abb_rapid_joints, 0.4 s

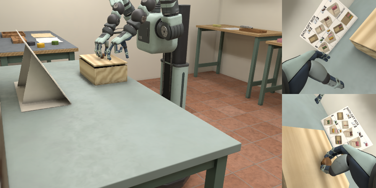R joints 143 -1 60 120 43 5 8, 414 59 126, 2 -1 -100, 92 39 1, 22, tips 13 22 104, 20 55 105, 6 58 105, -8 36 46. L joints 170 1 -29 132 -20 -4 -20, 429 310 165, 0 0 -100, -100 0 0, 76, tips 12 5 104, 20 -84 105, 5 -83 105, -8 -34 56. Torso joints 655. Base. Camera 915 1430 423, -45 -83 -34, -88 47 2
T_ROB_R: MoveAbsJ [143.5,-1.2,60.1,119.9,43.5,4.7,7.6], vmax, fine, tool0;
T_ROB_R: g_MoveTo 21.7;
T_ROB_R: Set_thumb [12.9,22.2,104.3];
T_ROB_R: Set_index [20.4,54.8,105.1];
T_ROB_R: Set_middle [5.5,58.1,105.1];
T_ROB_R: Set_ring [-8.2,36.2,46.4];
T_ROB_L: MoveAbsJ [169.6,1.0,-29.2,132.0,-20.5,-3.9,-20.2], vmax, fine, tool0;
T_ROB_L: g_MoveTo 76.3;
T_ROB_L: Set_thumb [12.5,5.4,104.5];
T_ROB_L: Set_index [19.6,-83.6,104.9];
T_ROB_L: Set_middle [5.3,-83.4,105.2];
T_ROB_L: Set_ring [-8.5,-33.6,55.6];
Set_torso [655.0];
Set_base [0.0,0.0,0.0];

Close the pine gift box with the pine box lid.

T_ROB_R: MoveAbsJ [143.2,-1.2,59.8,120.1,43.4,5.2,7.6], vmax, fine, tool0;
T_ROB_R: g_MoveTo 7.2;
T_ROB_R: Set_thumb [13.7,39.2,99.3];
T_ROB_R: Set_index [19.1,48.2,103.1];
T_ROB_R: Set_middle [5.3,47.9,100.9];
T_ROB_R: Set_ring [-8.2,36.3,46.4];
T_ROB_L: Set_thumb [12.5,5.7,103.8];
T_ROB_L: Set_index [19.7,-82.9,104.5];
T_ROB_L: Set_middle [6.1,-84.1,105.2];
T_ROB_L: Set_ring [-8.8,-33.8,55.1];
Set_base [-0.1,0.1,0.0];
